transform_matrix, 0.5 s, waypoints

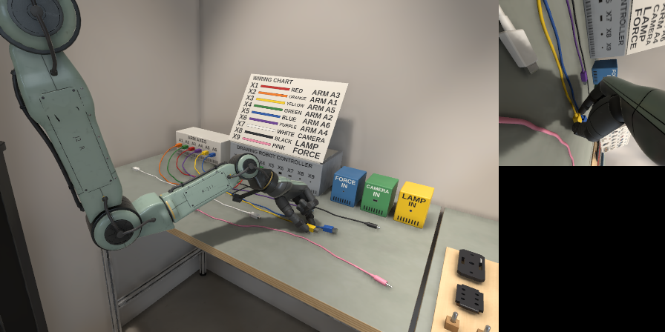R 656 107 19, 46 -54 -71, 76 64 1, 10, tips 19 36 149, 20 77 150, 8 53 89, -13 48 80. Base. Camera 278 -614 493, 24 90 -36, 97 -24 4
matrix: -0.452 0.764 0.460 0.656 0.543 0.645 -0.538 0.107 -0.708 0.007 -0.707 0.019; gripper: 0.010; thumb: 0.019 0.036 0.149; index: 0.020 0.077 0.150; middle: 0.008 0.053 0.089; ring: -0.013 0.048 0.080
base: 0.000 0.000 0.000

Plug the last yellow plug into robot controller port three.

matrix: -0.456 0.765 0.456 0.657 0.543 0.644 -0.538 0.106 -0.705 0.002 -0.709 0.018; gripper: 0.000; thumb: 0.019 0.040 0.148; index: 0.022 0.067 0.151; middle: 0.008 0.052 0.090
base: 0.000 0.000 -0.001
